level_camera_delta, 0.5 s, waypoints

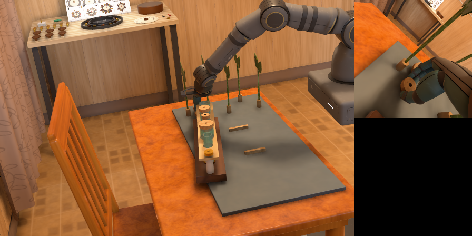R -7 812 1717, -5 100 0, -10 0 99, 28, tips 13 18 105, 18 60 105, 3 57 104. Base. Camera 845, -5 43 90, 99 11 0

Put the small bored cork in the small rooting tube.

R501504501498500499482t500505499i500495501m500498500 B500500499
